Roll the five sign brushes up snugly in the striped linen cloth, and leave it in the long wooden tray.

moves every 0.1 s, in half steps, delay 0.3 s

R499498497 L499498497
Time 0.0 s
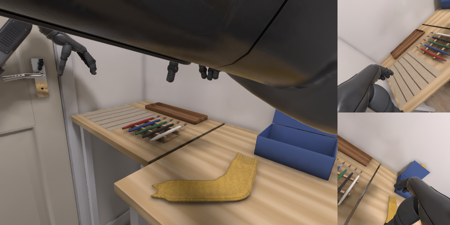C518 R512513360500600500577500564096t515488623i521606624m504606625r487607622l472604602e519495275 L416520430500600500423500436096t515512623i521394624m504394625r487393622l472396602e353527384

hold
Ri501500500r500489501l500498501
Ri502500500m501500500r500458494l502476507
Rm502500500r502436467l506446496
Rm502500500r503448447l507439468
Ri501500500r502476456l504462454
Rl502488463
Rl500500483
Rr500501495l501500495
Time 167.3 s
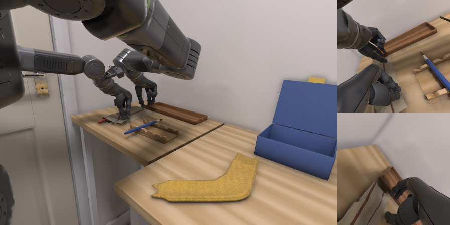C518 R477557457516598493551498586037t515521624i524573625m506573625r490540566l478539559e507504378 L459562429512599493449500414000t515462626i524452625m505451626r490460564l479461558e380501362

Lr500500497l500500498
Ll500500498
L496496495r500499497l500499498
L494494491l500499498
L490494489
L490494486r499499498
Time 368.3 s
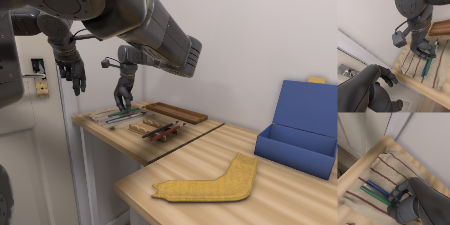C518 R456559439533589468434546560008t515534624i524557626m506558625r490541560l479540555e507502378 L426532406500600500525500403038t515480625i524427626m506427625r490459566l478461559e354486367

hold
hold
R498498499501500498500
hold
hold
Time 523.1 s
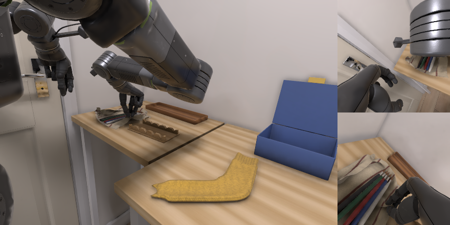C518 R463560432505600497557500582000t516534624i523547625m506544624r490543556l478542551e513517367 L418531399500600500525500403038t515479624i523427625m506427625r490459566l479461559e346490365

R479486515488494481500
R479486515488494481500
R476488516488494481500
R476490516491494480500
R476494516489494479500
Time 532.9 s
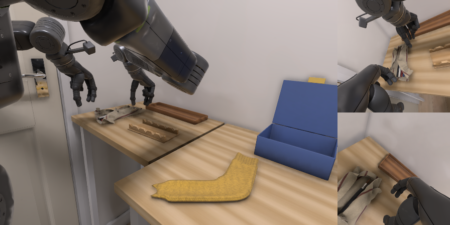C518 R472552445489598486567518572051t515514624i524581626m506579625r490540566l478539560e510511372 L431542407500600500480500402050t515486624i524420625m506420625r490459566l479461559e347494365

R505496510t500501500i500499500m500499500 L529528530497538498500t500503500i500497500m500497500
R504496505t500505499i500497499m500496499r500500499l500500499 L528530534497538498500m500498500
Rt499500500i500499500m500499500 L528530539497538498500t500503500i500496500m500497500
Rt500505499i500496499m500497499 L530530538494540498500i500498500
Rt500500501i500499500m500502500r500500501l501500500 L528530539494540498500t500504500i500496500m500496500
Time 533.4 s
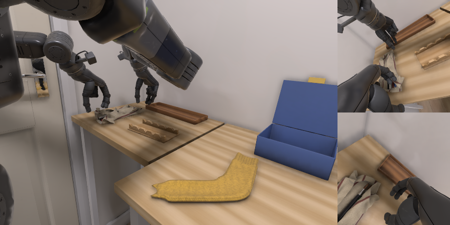C518 R474551450485596478566526570041t515519624i524575626m506574625r490540566l478539560e507509376 L438549413500600498452498412057t515489624i524417625m506417625r490459566l479461559e351495365

Rr500500501 L527528536497538498500t500502500i500498500m500498500
R498498499i500501501m500502501 L519522526499528497500t500503500i500497500m500497500
Rt500499500 L513512517499520497500i500499500
L503506507m500499500
hold
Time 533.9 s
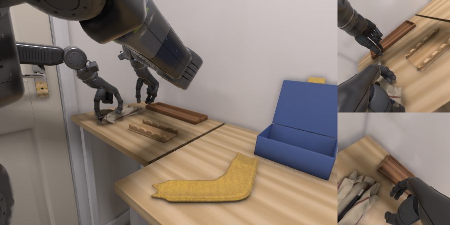C518 R475551450485597479567526570037t515521625i524572625m506573625r490540566l479539559e507509376 L445557423500600493427495432065t515493624i524413625m506413625r490459566l479461559e362499365

L499498497
hold
hold
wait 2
L497496498
hold
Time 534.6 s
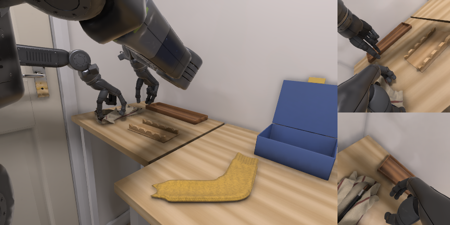C518 R474551450485597479567526570038t515520625i524573626m506574625r490540566l479539559e507509376 L447558424500600493423495437068t515495624i524412625m506412625r490459566l479461559e367500364

hold
L498496499
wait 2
L499502497
L498508496
L498516496
L497522498
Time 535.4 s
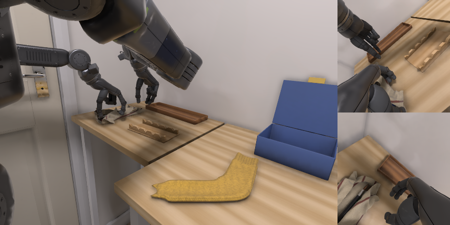C518 R474551450485597479567526570038t515520625i524573626m506574625r490540566l479539559e507509376 L446558425500600493423495437068t515495624i524412625m506412625r490459566l479461559e367500364

L497524498
L497522498
L492514495
L488506493
L483502489500500500500
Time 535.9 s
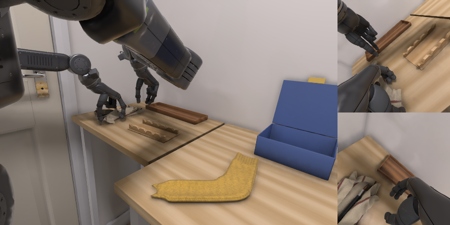C518 R474551450485597479567526570038t515520625i524573626m506574625r490540566l479539559e507509376 L446563425500600493423495437068t515495624i524412625m506412625r490459566l479461559e368502364

L483500489
L480498490
L481498488
L482498487
L485498486
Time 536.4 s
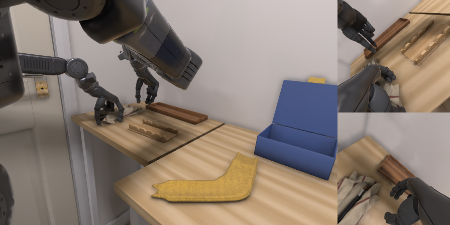C518 R474551450485597479567526570038t515520625i524573626m506574625r490540566l479539559e507509376 L444565424500600493423495437068t515495624i524412625m506411625r490459566l479461559e364504363

L486496489
L488492490
L490488494
L493482496
L494480498
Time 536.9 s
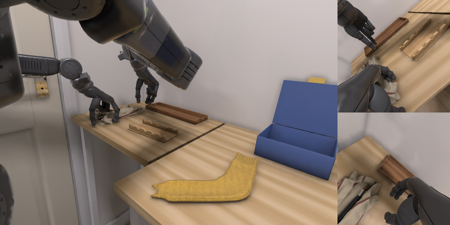C518 R474551450485597479567526570038t515520625i524573626m506574625r490540566l479539559e507509376 L440565421500600493423495437068t515495624i524412625m506411625r490459566l479461559e359505363

L494478498
L491480499
L490480501
L485484505
L482486505
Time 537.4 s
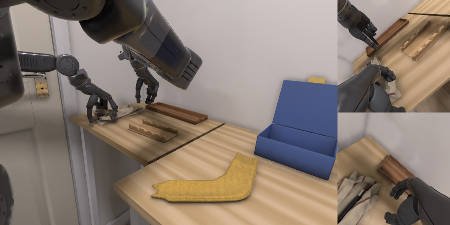C518 R474551450485597479567526570038t515520625i524573626m506574625r490540566l479539559e507509376 L438562421500600493423495437068t515495624i524412625m506412625r490459566l479461559e356503363

L477490509
L476494511
L475496513
L474498515
L474498515
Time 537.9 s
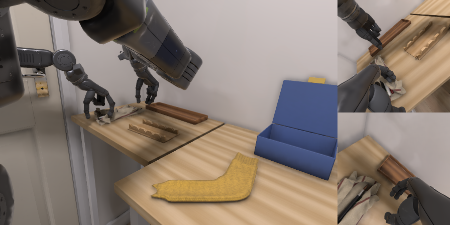C518 R474551450485597479567526570038t515520625i524573626m506574625r490540566l479539559e507509376 L435558422500600493423495437068t515495624i524412625m506412625r490459566l479461559e354502364

L474500515
L474500515
L474500515
L480500513
L486500508
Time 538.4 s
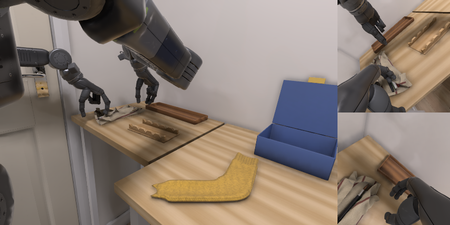C518 R474551450485597479567526570038t515520625i524573626m506574625r490540566l479539559e507509376 L429558426500600493423495437068t515495624i524412625m506412625r490459566l479461559e352502363

L491498504
hold
hold
L499498497
hold
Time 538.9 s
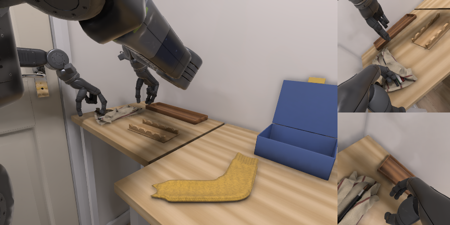C518 R474551450485597479567526570038t515520625i524573626m506574625r490540566l479539559e507509376 L425559429500600493423495437068t515495624i524412625m506412625r490459566l479461559e351502363

hold
Rt500499500i500501500m500501500 L499492497
Rt500498500i500502500m500502500 L499482497
Rt500496500i500504500m500504500 L498468496
Rt500498500i500502500m500501500 L499460494500498500500e491474506
R499496497t500494500i500505500m500505500 L500456486502492501500
R499494497t500498500i500502500m500501500 L504454474504484500500
R499492497t500493500i500507500m500507500 L508456458504472500500
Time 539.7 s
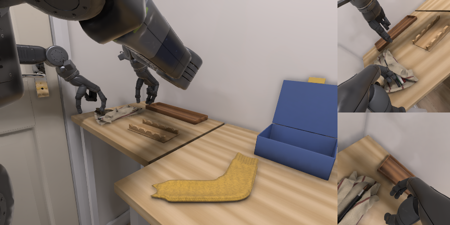C518 R474551450485597479567526570043t515518625i524576626m506576626r490540566l479539559e507509376 L425555429500600493423495437068t515495624i524412625m506412625r490459566l479461559e350501364

Rt500499500i500501500m500501500 L511460445506462502500
R497492498502496501500t500494500i500506500m500506500 L511462438506456502500
R497494498504490500500t500498500i500502500m500502500 L510464440507456500500
R493496500509474501500t500494500i500506500m500506500 L503468447506458499500
R489498503516458501500t500498500i500502500m500502500 L497474456503458499500
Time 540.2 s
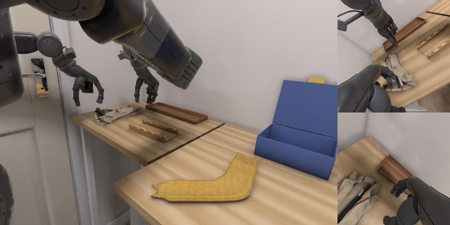C518 R474551450485597479566526570054t515512625i524581626m506581626r490540566l479539559e507509376 L427546421500600497437497422068t515495624i524412625m506412625r490459566l479461559e344494364

R485500505522440502500t500496500i500504500m500504500e544500471 L489478465500460500500
R485500505527430503500t500497500m500503500 L486480470500462500500
R483500504528426504500i500503500 L482480472500464500500
R483502504528424504500t500497500i500502500m500503500 L481480474499464502500
R483502504528424504500 L481480474499464502500
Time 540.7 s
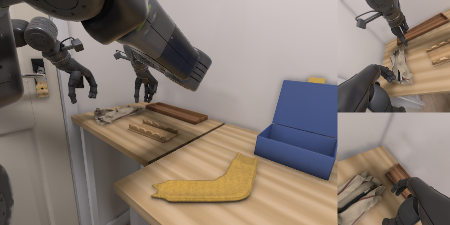C518 R472551452490599486540517590065t515507625i524587626m506587626r490540566l479539559e512509372 L426539411501600500468501405068t515495624i524412625m506412625r490459566l479461559e341492364

R484502507528424504500t500498500i500502500 L481482474500464500500e511488505
R484502507528426504500 L481482474500464500500
R486504508528426504500t500498500m500501500 L481482474499464502500
R487502506528428504500 L484482473499466502500
R490502505526434504500i500501500m500502500 L484484476500468500500
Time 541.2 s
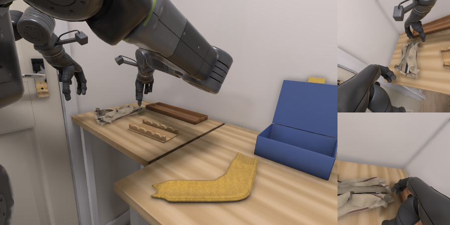C518 R469552454491600503478495597072t515504625i524590626m506590626r490540566l479539559e522509364 L422535405501600501498501400068t515495624i524412625m506412625r490459566l479461559e343491364

R492500505521448504500m500501500 L488486481500476500500
R493500503515466502500 L490490486500484500500
R494498501509482501500
L496498495499496502500
R497496498500498500500 L499498497
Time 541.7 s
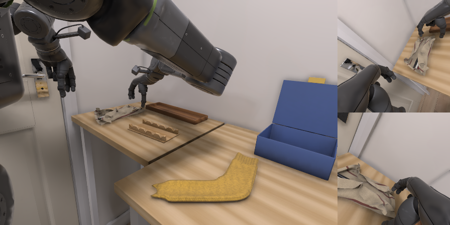C518 R466553456483597517433476570075t514502625i524591626m506592626r490540566l479539559e524510362 L419532400501600501523500403068t515495624i524412625m506412625r490459566l479461559e345490365

L499498497500500500500
hold
R499498497
R499500497502500501500i500502500m500499500
R499504497504500505500t501505501i500499500m500497500r500500499l500500499
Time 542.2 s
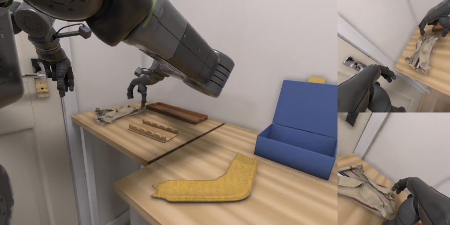C518 R466553457481597518429474566075t514502625i524591626m506592626r490540566l479539559e523511363 L419531399500600500526500403068t515495624i524412625m506412625r490459566l479461559e346490365

R499508497507500507500t501499500i500502500m500500499l500499500
R499512497510500511500t500503500i500499500m500498500
R498516496513500513500t500498499i500501499m500499500l500500501
R497516498513500513500t500501499i500498499m500499500r500500501
R494514501511500512500t500498500i500501500
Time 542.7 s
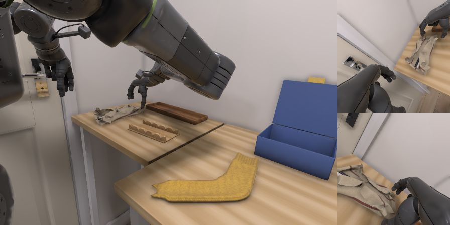C518 R466554457478595521430470565073t515504625i524592626m506590625r490540566l479539559e523512361 L418531399500600500526500403068t515495624i524412625m506412625r490459566l479461559e346490365

R490508508t500506500i500498500m500498500r500501500l500500499
R485504512t500501500m500501500l501500500
R480498513502500501500m500501500l501500500
R481496512m500501500
R482492510t500498500
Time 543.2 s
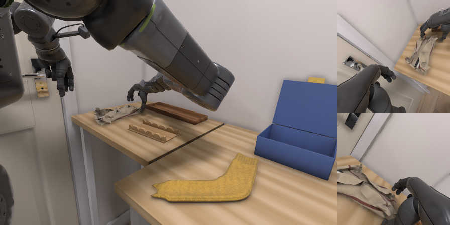C518 R464558458470591528433459562069t515506625i524591625m506588625r490540566l479539559e522518358 L419531399500600500526500403068t515495624i524412625m506412625r490459566l479461559e346490365

R483490508t500499500
R483490508
R483490508498500496500t500499500i500501500m500501500e491488518
R483492508496500495500e490486520
R482492510494500494500t500498500i500502500m500502500
